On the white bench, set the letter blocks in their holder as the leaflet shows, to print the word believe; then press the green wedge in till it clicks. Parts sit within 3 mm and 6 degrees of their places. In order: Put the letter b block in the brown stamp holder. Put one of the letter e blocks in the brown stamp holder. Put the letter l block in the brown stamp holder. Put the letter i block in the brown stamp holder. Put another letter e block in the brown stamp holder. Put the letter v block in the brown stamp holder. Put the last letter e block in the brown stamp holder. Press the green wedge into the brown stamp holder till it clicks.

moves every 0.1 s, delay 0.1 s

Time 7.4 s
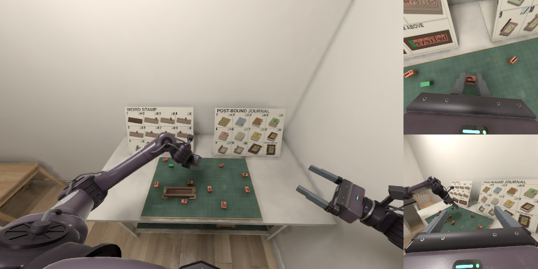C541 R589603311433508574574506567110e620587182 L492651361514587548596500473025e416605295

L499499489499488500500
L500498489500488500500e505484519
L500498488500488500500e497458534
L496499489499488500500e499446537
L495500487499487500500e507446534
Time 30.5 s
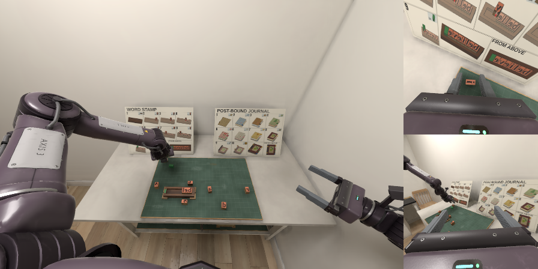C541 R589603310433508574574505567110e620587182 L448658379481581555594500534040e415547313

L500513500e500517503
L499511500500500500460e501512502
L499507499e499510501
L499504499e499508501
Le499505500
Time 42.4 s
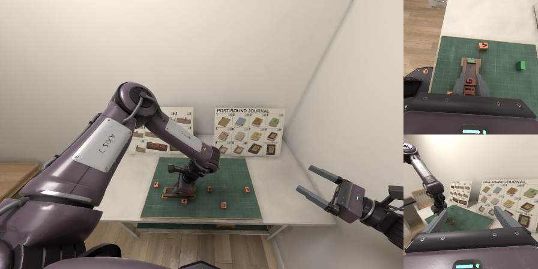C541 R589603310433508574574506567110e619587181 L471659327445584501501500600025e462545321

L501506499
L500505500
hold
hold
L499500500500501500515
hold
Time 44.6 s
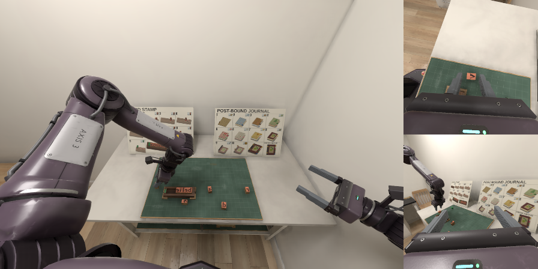C541 R589603310433508574574505567110e620587181 L446657336447584493488500599040e441541320

hold
L500501499
hold
hold
L499506500
L499511501
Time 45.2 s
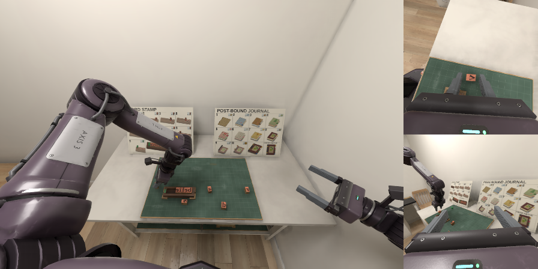C541 R589603310433508574574506567110e619587181 L446658336447584493488500599040e441543321

L499513501
L500511500501500500460
L499508499
L499504499500500500500
hold
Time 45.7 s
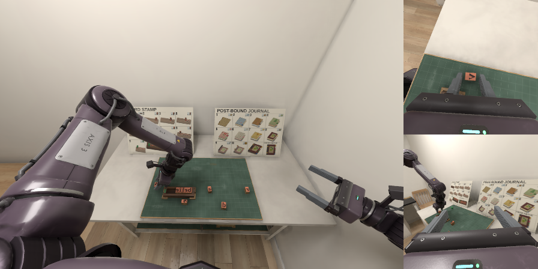C541 R589603310433508574574506567110e619587181 L446664336446584494488499599038e443547322

hold
hold
hold
hold
L499485499
L499473499500502500500
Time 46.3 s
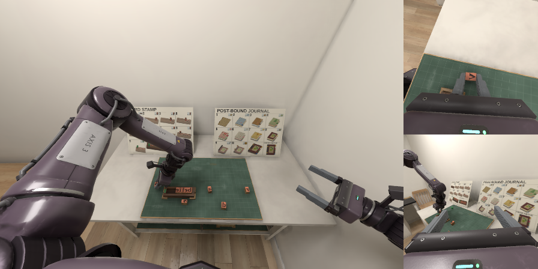C541 R589603310433508574574506567110e619587181 L446662336446584494488500599025e442545321

L500477499500511500500
L500487498500522500500
L501492498500531500500e495491497
L504493498500537500500e490495497
L506493497500539500500e486496496
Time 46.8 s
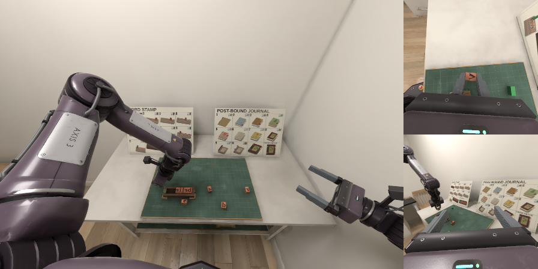C541 R589603310433508574574506567110e619587181 L447654336449584518532500595025e437538319

L507494496500539500500e482498495
L509495495500539500500e474500493
L510495495500538500500e465504490
L511496495501536500500e458509487
L511497495501535499500e446515478
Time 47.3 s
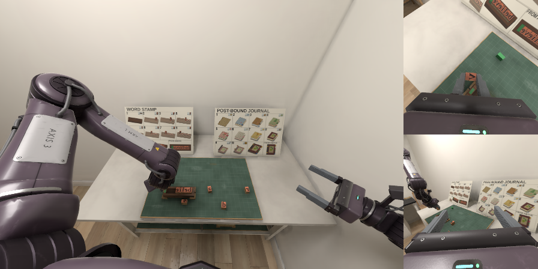C541 R589603311433508574574506567110e619587182 L453651334473584547587500549025e421539314

L509498495500531500500e440518469
L508499495500526500500e441523461
L508499495500524499500e442526453
L508499496500524499500e447529445
L509499496500524499500e456531443
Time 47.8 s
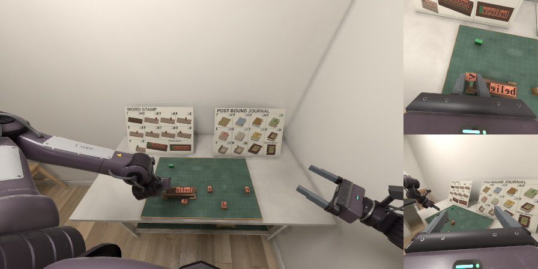C541 R589603311433508574574505567110e620587182 L458650331500584554600500500025e391552292

L509499496500524500500e467530446
L509499496500525499500
L510500496500531499500
L512501495500537499500e491506471
L512501494500539500500e496497488
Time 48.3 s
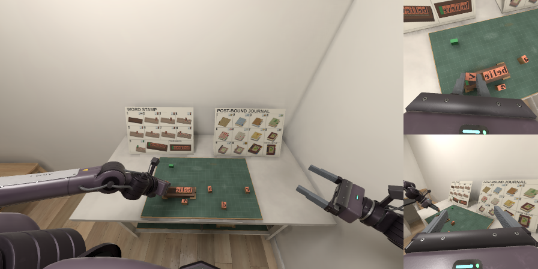C541 R589603311433508574574505567110e620587182 L464650330528584546586500449025e379562268

L511502494500540500500e499495499
L510501496500540500500
L507502496500539500500
L505502497500536500500
L504502497500533500500
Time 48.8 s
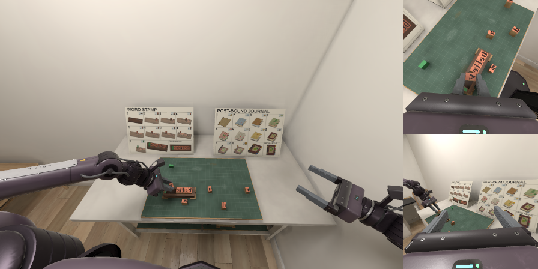C541 R589603311433508574574505567110e620587182 L469652328552584516529501404025e381560273

L502501498500527500500
L501502498499520500500
L500504499500510500500
L499506499500503500500
L499504498
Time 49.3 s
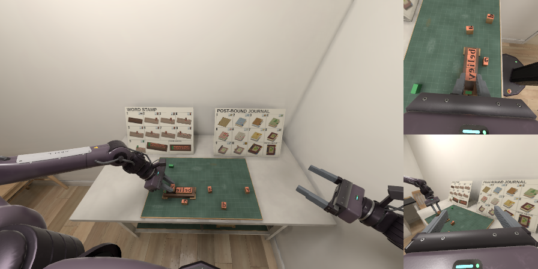C541 R589603311433508574574505567110e620587182 L469654327554584499499500400025e384560281

hold
hold
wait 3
L501499500
hold
hold
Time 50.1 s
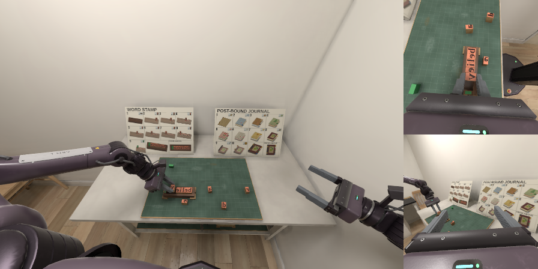C541 R589603311433508574574505567110e620587182 L470654327554584499499500400025e384560281

hold
L500506499
L500512500
L500513500
L500510499
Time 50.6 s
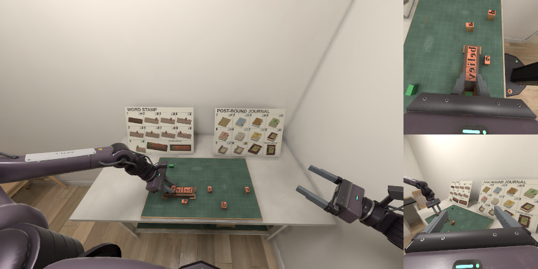C541 R589603311433508574574505567110e620587182 L470658328554584499499500400025e385560283

L501508499
L502506499
L501504499
L500502499
hold
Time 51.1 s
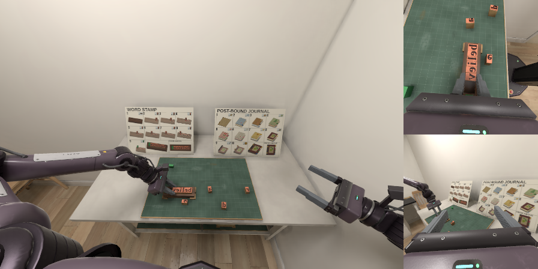C541 R589603311433508574574505567110e620587182 L470661328554584499499500400025e386561285

hold
L500501499500500500515
hold
hold
hold
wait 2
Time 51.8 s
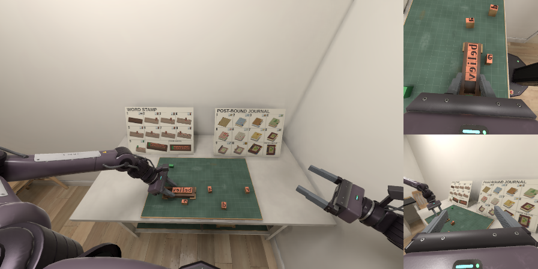C541 R589603311433508574574505567110e620587182 L470662328554584499499500400040e386561285

hold
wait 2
L499489500
L500480499500498500500
L501482498500490500500
L502489496500481500500
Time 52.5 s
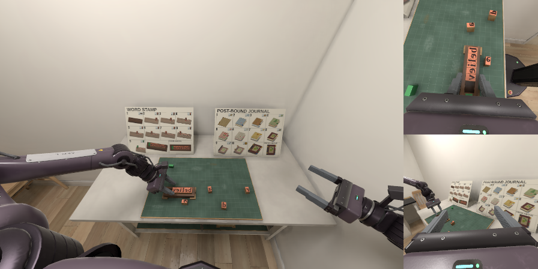C541 R589603311433508574574505567110e620587182 L470656327554584503505500400040e384560281

L505492494500473501500
L508493491500469501500
L511495488500467500500
L513497487500466500500
L515500485500466500500
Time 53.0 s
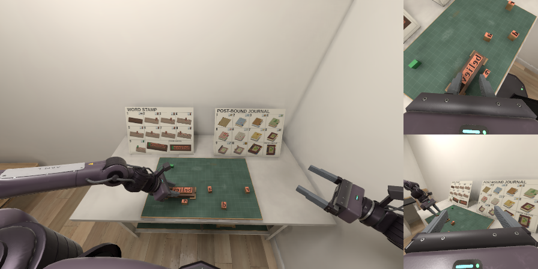C541 R589603311433508574574505567110e620587182 L476653323543585531559500419040e382561276

L515502485500467500500
L512502487500471500500
L509503490500474501500
L507503491500477501500e533517543
L505503494500480500500e534521536
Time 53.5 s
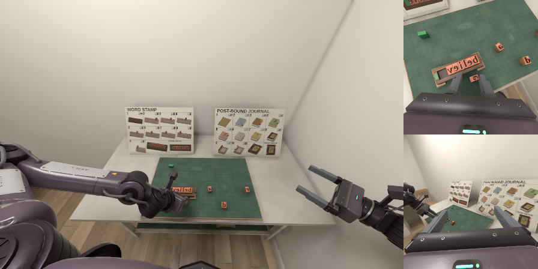C541 R589603311433508574574505567110e620587182 L482654316521585548592500461040e394566296

L503503495500483500500e538524533
L502503496500484501500e546528534
L502503497499485500500e553516533
L504503497499486500500e562491540
L499503501500488501500e565466536
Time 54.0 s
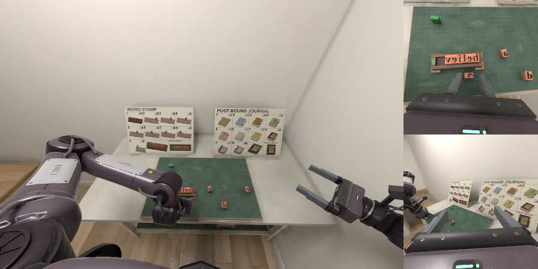C541 R589603311433508574574506567110e620587182 L485656314508585551599498488040e419573314

L495503504501492502500e543470522
L494505503e517486508
hold
hold
L498500499
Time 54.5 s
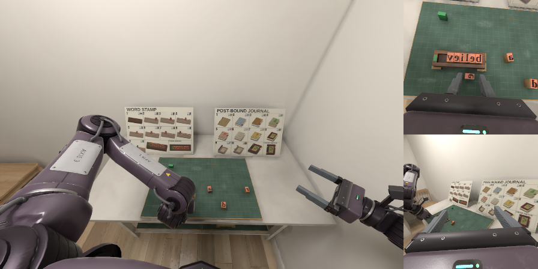C541 R589603311433508574574505567110e620587182 L484658315503585552600499495040e430565320

hold
L499502500
L498507500500500501500
L497512500
L498513500
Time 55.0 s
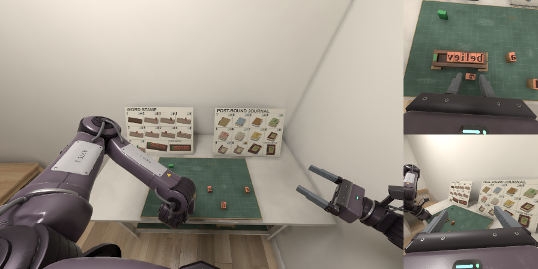C541 R589603311433508574574506567110e620587182 L483661315502585552600501495040e430567320

L499510500500500500460
L499506499
L499503498
hold
hold
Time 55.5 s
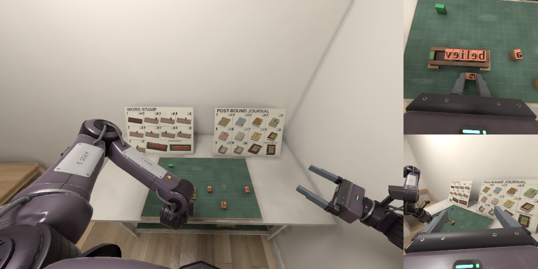C541 R589603311433508574574506567110e620587182 L483664315502585552600501495025e429568319

hold
hold
L499486499
L499473499500502500500e498482503
L498476500500509500500e479476496
L496486501500516500500e454476483
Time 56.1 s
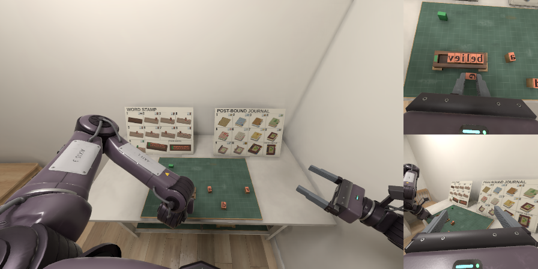C541 R589603311433508574574506567110e619587182 L483656315505585552599501489024e426562319

L494491502500518500500
L494492502500518499500
L494493503499518499500
L494492504500517499500
L492493506500519499500
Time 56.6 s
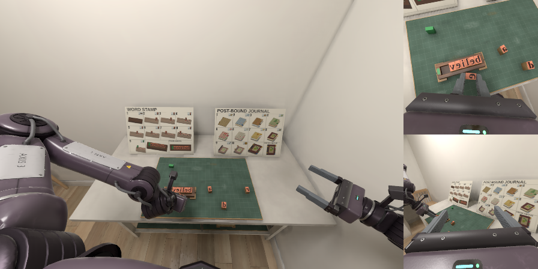C541 R589603311433508574574505567110e620587182 L480652317521586547591501458024e398554300

L489494508500523499500e452514437
L487495509500526499500e461521435
L482496511501529499500e474518445
L479498513500532500500e486509464
L480500513500534500500e494501485
